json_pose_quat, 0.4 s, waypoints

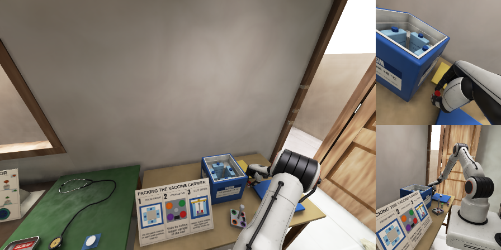R 478 -480 106, 0 17 -99, 100 0 0, 4, tips 21 47 176, 22 83 178, 9 63 91, -14 58 81, -31 58 73. Base. Camera 28 127 900, 84 -26 -47, -30 -96 0
{"arm": {"position": [0.478, -0.480, 0.106], "rotation": [0.058, -0.706, -0.703, -0.061], "gripper": 0.004, "thumb": [0.021, 0.047, 0.176], "index": [0.022, 0.083, 0.178], "middle": [0.009, 0.063, 0.091], "ring": [-0.014, 0.058, 0.081], "little": [-0.031, 0.058, 0.073]}, "base": [0.000, 0.000, 0.000]}

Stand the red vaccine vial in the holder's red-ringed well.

{"arm": {"position": [0.385, -0.498, 0.129], "rotation": [0.062, -0.705, -0.703, -0.062], "gripper": 0.000, "thumb": [0.022, 0.057, 0.174], "index": [0.024, 0.074, 0.175], "middle": [0.009, 0.063, 0.090], "ring": [-0.014, 0.060, 0.080], "little": [-0.031, 0.060, 0.072]}}
